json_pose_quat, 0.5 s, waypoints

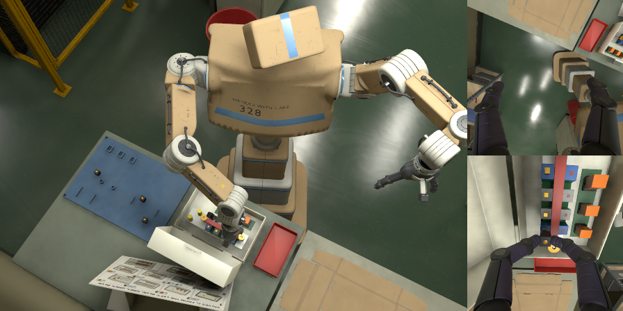R 439 -99 130, 0 0 -100, -92 40 0, 11, tips 0 -14 144, 0 14 145. L 378 376 516, 0 0 -100, 0 -100 0, 126, tips 0 75 146, 0 -74 147. Base. Camera 882 -37 1718, -43 -5 -90, -8 100 -1
{"right": {"position": [0.439, -0.099, 0.130], "rotation": [0.002, 0.548, -0.836, -0.002], "gripper": 0.011, "thumb": [0.000, -0.014, 0.144], "index": [0.000, 0.014, 0.145]}, "left": {"position": [0.378, 0.376, 0.516], "rotation": [0.001, 1.000, 0.000, -0.001], "gripper": 0.126, "thumb": [0.000, 0.075, 0.146], "index": [0.000, -0.074, 0.147]}, "base": [0.000, 0.000, 0.000]}

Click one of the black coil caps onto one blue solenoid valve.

{"right": {"position": [0.438, -0.102, 0.128], "rotation": [-0.016, 0.548, -0.836, 0.004], "gripper": 0.000, "thumb": [0.000, 0.009, 0.133], "index": [0.000, -0.020, 0.125]}}
